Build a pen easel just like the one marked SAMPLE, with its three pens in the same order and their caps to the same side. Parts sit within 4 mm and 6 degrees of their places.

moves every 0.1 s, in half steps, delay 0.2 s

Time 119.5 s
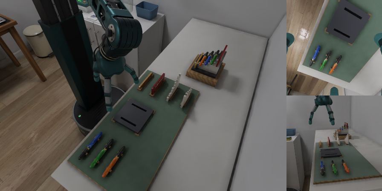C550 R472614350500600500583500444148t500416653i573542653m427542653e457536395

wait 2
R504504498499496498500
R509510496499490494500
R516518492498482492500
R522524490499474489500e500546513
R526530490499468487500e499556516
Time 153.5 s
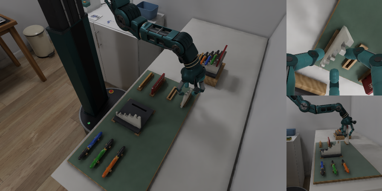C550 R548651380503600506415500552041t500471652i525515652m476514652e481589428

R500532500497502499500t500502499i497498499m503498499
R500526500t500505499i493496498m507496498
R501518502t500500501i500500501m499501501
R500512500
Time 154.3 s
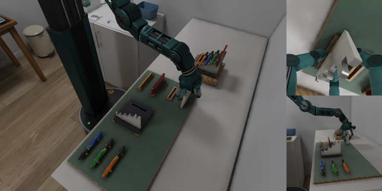C550 R548661380503600505415500553035t500474653i522513653m477513653e481589427

Rt500503500i497498500m503499500
Rt500505500i495497500m504498500
Rt500505500m504498500
Rt500505500i495497500m504498500
Rt500505500i495497500m504498500
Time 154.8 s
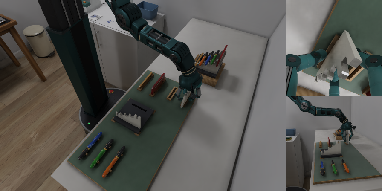C550 R548661380503600505415501553030t500477653i519511653m479512652e481589427

Rt500505500i495497500m504498500
Rt500505500i495497500m504498500
Rt500505500i495497500m504498500
Rt500505500i495497500m504497500
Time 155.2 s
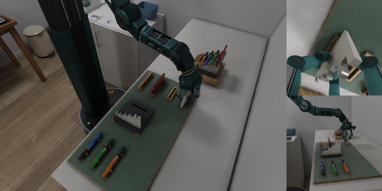C550 R548661380503600505415501553018t500483653i514508653m484509652e481589427

Rt500500499i499499499m504497500
Rm505497500
Rt500500499m505497500
Rm505497500
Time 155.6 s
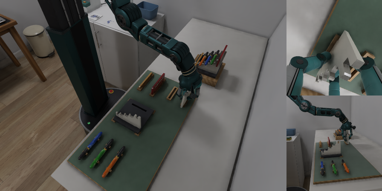C550 R548661380503600505415501553012t500484653i512507653m488507653e481589427

Rt500501500m506497499
Rt500502499i499499499m503498498
R500500500t500508497i492495496m509495495
Rt500513494i486492492m514492490
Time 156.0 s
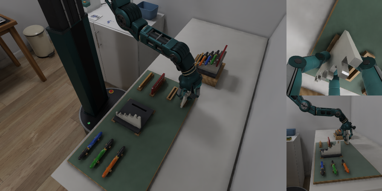C550 R548661380503600505415501553010t500483653i511506652m491505654e481589427

Rt500516492i484491490m517490488
Rt500515493m517490488
Rt500515492
hold
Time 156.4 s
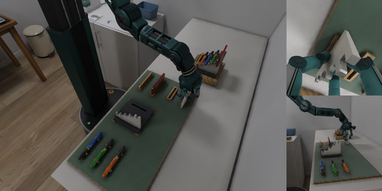C550 R548661380503600505415500553004t500484653i506504650m494504652e481589428

hold
R500492500
R500482500
R496472497500498500500
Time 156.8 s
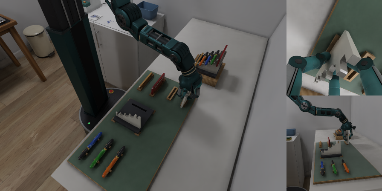C550 R548661380503600505415501553003t500484652i506504650m494503652e481589427

R491468491500496500500
R482470480500492500500
R473476471500488500500
R468480464500486500500
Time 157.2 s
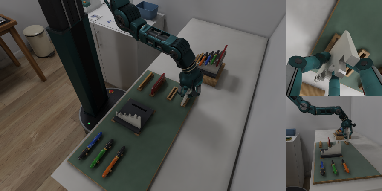C550 R547656379504600504414501551003t500484653i506503650m495503651e480590428

R464484462500486500500
R464488462500484500500
R466492465499480498500
R463496469499476498500
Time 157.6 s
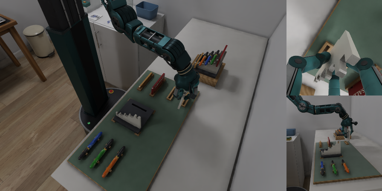C550 R540652371503600504409501542003t500484652i506504650m495503651e477590424

R459498469499472498500
R458498471500470500500
R459498478500466500500
R459500484500466500500
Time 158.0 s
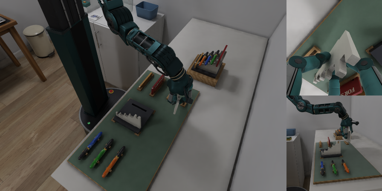C550 R532651365504600504403502525003t500484652i506504650m495503651e473589419

R459498488500466500500
R460498490500464500500
R460500490500464500500
R463502491502466499500
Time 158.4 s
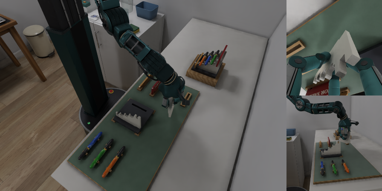C550 R524651361502600505400502500003t500484652i506504650m495503651e469587414

R464502495502466499500
R463500497500466500500
R465500501500466500500
R464500504500466500500
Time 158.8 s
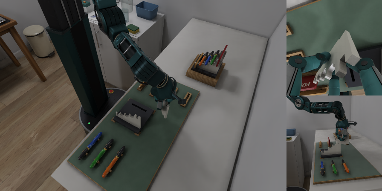C550 R516651360502600506403503475003t500484652i506504650m495503651e467584410

R464500504502464499500
R462504504502464499500
R463506506502466499500
R464506508500466500500
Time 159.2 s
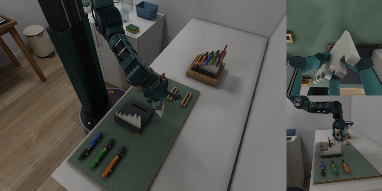C550 R508652360501600506413504451003t500484652i506504650m495503651e464583407

R464506508500466500500
R465506510500464500500
R466508512502466499500
R470508512503470501500
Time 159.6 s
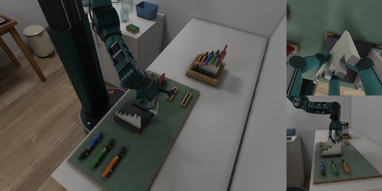C550 R500653362500600506428504431003t500484652i506504650m495503651e462582405

R475506512501476502500
R483504510500482500500
R486504509500486500500
hold
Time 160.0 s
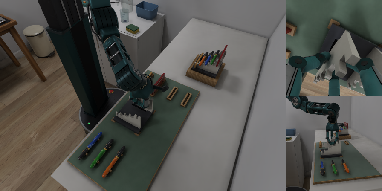C550 R495655364499600507443505418003t500484652i506504650m495503651e461583405

R496500502
hold
hold
R502502499
R502504499500498500500
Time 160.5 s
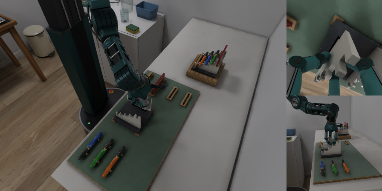C550 R493655365499600506447505415003t500484652i506504650m495503651e460584406

R502506499502498499500
R502506499502498499500
R502508499502498499500
R503508501
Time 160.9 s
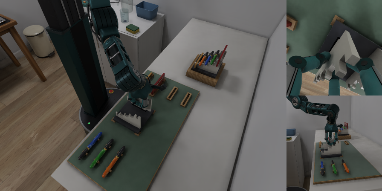C550 R493656365499600507448505415003t500484652i506504650m495503651e461582405

R503506501499498498500
R501504502
R500502500
hold
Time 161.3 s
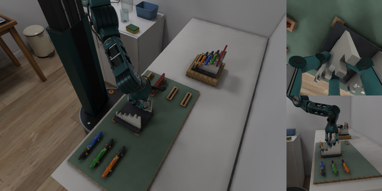C550 R494657365499600508449506414003t500484652i506504650m495503651e461580403

hold
hold
R498500501
R499502503
R499502503
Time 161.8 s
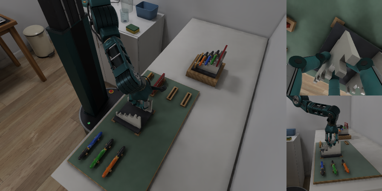C550 R494658365500600507449506414003t500484652i506504650m495503651e461580403

R500504500
R500504500
hold
hold
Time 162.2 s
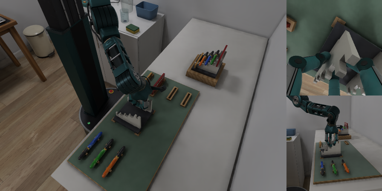C550 R494658365500600507449506414003t500484652i506504650m495503651e461580403

R498502501
hold
R498504501
hold
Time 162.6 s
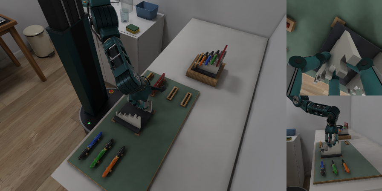C550 R494659365500600507449506414003t500484652i506504650m495503651e461580403

hold
R498502501t500515493
hold
hold
hold
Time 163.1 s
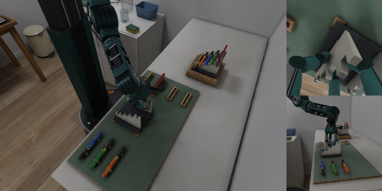C550 R494659365500600507449506414003t500484652i506504650m495503651e461580403

R498504501
R497506499
hold
hold
hold
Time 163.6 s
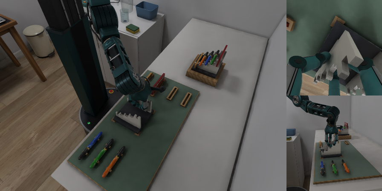C550 R493659364500600507449506414003t500484652i506504650m495503651e461580403

R499502503
R500496500
R500494500
hold
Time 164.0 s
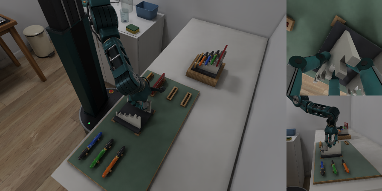C550 R493659365500600508449506414003t500484653i506504650m495503651e461580403

R500496500
hold
hold
hold
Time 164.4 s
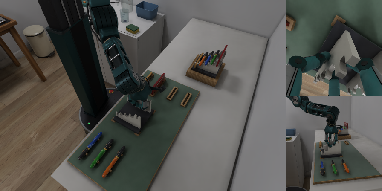C550 R493658365500600507449506414003t500484653i506504650m495503651e461581403

R502502499
hold
R502504499
hold
hold
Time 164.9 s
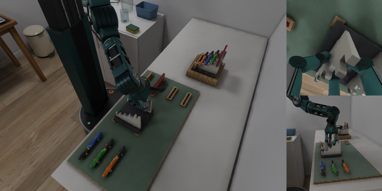C550 R493659365500600507449506414003t500484653i506504650m495503651e461580403

R501500502
hold
hold
R500500500
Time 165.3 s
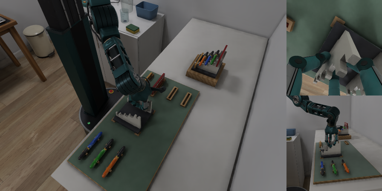C550 R494659365500600507449506414003t500484653i506504650m495503651e461580403

R500506500e501502497
R500514500e501510497
R500514500e501514497
Re502510499
R500504500
